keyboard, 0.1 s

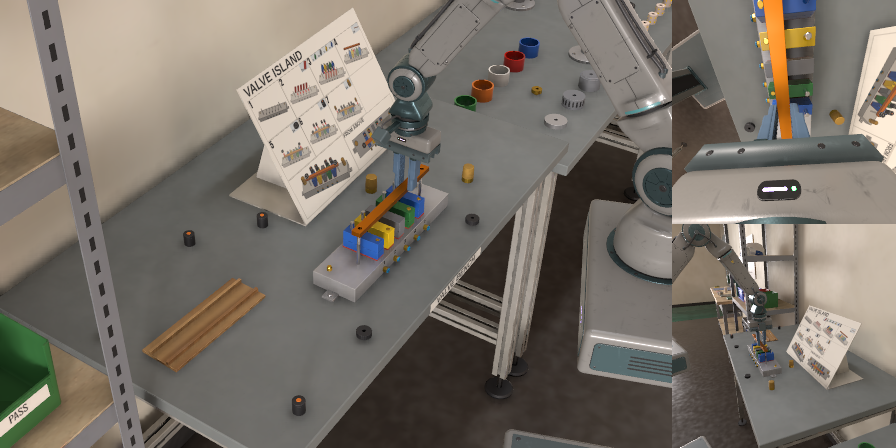R 133 1025 1446, 0 100 1, -83 -1 56, 17. Base. Camera 1148, 0 62 79, 100 0 0

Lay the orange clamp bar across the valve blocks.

> f3 x17
